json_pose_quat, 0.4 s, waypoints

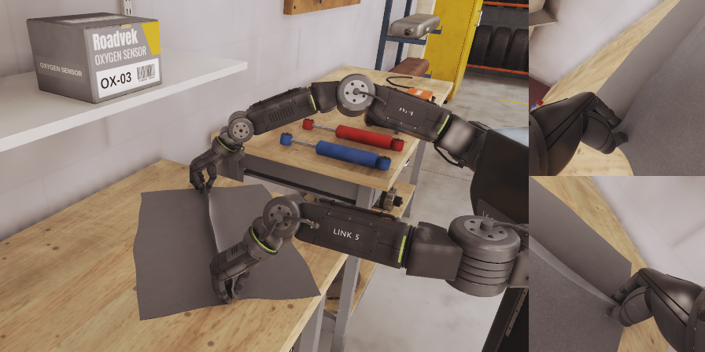R 688 -449 913, 0 0 -100, 99 -17 0, 0, tips 13 29 104, 18 40 105, 4 41 104, -11 39 103, -24 39 92. L 703 -51 913, 0 -1 -100, -98 20 0, 0, tips 12 -26 104, 17 -37 104, 3 -37 105, -10 -38 102, -24 -40 92. Camera 837 548 1465, -27 -85 -45, -96 28 5
{"right": {"position": [0.688, -0.449, 0.913], "rotation": [0.001, 0.765, 0.644, 0.001], "gripper": 0.000, "thumb": [0.013, 0.029, 0.104], "index": [0.018, 0.040, 0.105], "middle": [0.004, 0.041, 0.104], "ring": [-0.011, 0.039, 0.103], "little": [-0.024, 0.039, 0.092]}, "left": {"position": [0.703, -0.051, 0.913], "rotation": [0.002, 0.633, -0.774, 0.002], "gripper": 0.000, "thumb": [0.012, -0.026, 0.104], "index": [0.017, -0.037, 0.104], "middle": [0.003, -0.037, 0.105], "ring": [-0.010, -0.038, 0.102], "little": [-0.024, -0.040, 0.092]}}

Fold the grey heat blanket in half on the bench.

{"right": {"position": [0.688, -0.449, 0.909], "rotation": [0.000, 0.765, 0.645, 0.000], "thumb": [0.020, 0.072, 0.076], "index": [0.014, 0.015, 0.090], "middle": [0.004, 0.031, 0.098], "ring": [-0.010, 0.038, 0.102], "little": [-0.024, 0.040, 0.092]}, "left": {"position": [0.703, -0.051, 0.910], "rotation": [0.002, 0.633, -0.774, 0.001], "thumb": [0.019, -0.068, 0.079], "index": [0.014, -0.016, 0.090], "middle": [0.005, -0.026, 0.097], "little": [-0.023, -0.040, 0.092]}}
